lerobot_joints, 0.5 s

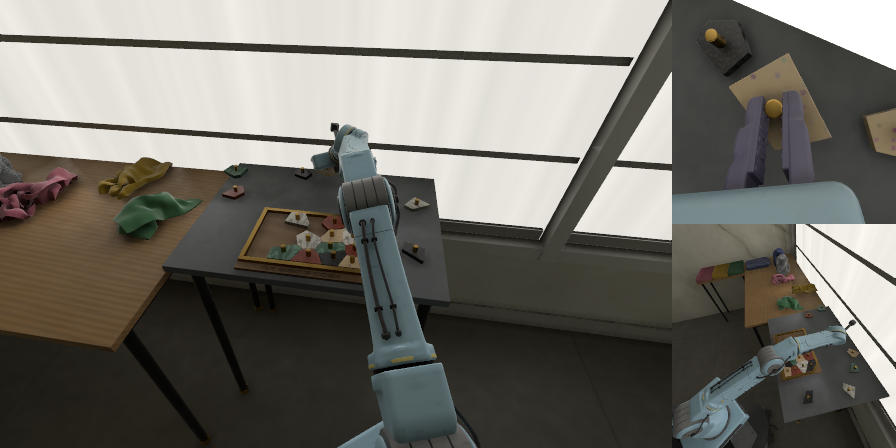R joints 18 68 -13 35 29 45 127, 863 -261 908, 71 0 -70, -1 -100 0, 12. Torso joints 449. Base. Head -27 40. Camera 16 146 1446, 68 -35 -64, -45 -89 0
{"j1.pos": 17.9, "j2.pos": 68.1, "j3.pos": -12.8, "j4.pos": 35.2, "j5.pos": 29.2, "j6.pos": 44.9, "j7.pos": 126.9, "grip.pos": 16, "t1.pos": 448.7, "forward.pos": 0.0, "left.pos": 0.0, "turn_left.pos": 0.0, "pan.pos": -26.9, "tilt.pos": 40.0}

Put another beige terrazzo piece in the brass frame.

{"j1.pos": 20.0, "j2.pos": 52.6, "j3.pos": 4.3, "j4.pos": 64.4, "j5.pos": 33.0, "j6.pos": 35.6, "j7.pos": 106.2, "grip.pos": 9, "t1.pos": 448.6, "forward.pos": 0.0, "left.pos": 0.0, "turn_left.pos": 0.0, "pan.pos": -26.9, "tilt.pos": 40.0}
